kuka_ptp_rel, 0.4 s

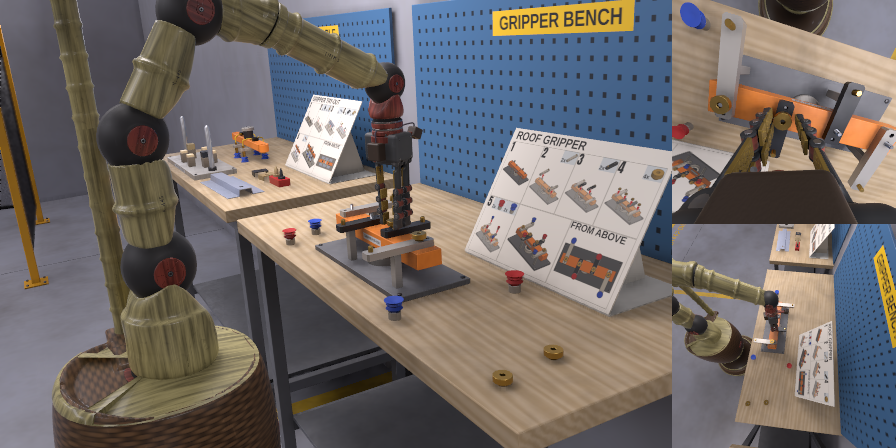R joints -6 -2 25 95 0 62 169, 532 57 125, 0 0 -100, -30 95 0, 36. Torso joints 80. Base. Camera -118 -1114 521, 39 88 -29, 90 -43 -8

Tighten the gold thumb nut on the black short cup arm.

PTP_REL {A1 0.24, A2 0.04, A3 0.03, A4 0.01, A5 0.01, A6 -0.08, A7 -0.25}
